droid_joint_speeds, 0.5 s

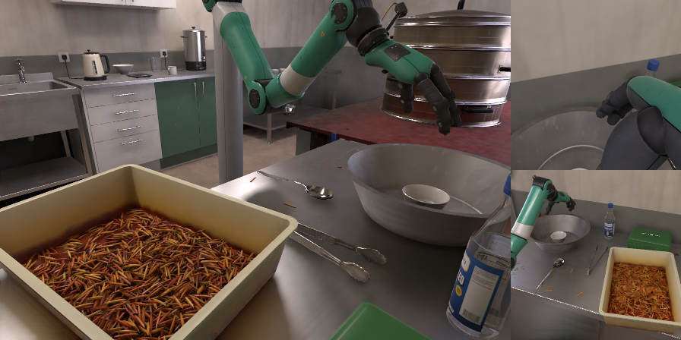R joints -34 37 96 7 -88 37, 661 474 241, -9 49 -87, 99 17 0, 118, tips 21 -11 153, 30 127 154, 6 127 155. Camera 1326 121 390, -92 0 -39, 0 100 1

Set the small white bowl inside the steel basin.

done
